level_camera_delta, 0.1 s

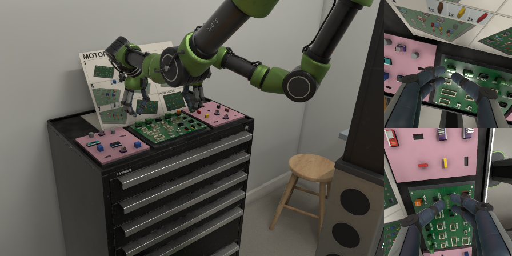R 19 513 1287, 4 100 -4, 63 -6 -77, 8, tips 0 -13 145, 12 12 146, -12 12 146. L -187 513 1218, -4 100 -6, 68 7 73, 11, tips 0 15 144, 12 -13 145, -12 -13 146. Base. Camera 593, 1 43 91, 100 -3 0

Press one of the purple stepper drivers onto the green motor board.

R417500491500500500492t500509497i500493498m500492497 L434499455498476503507t500503501i500496501m500496501 B500500500
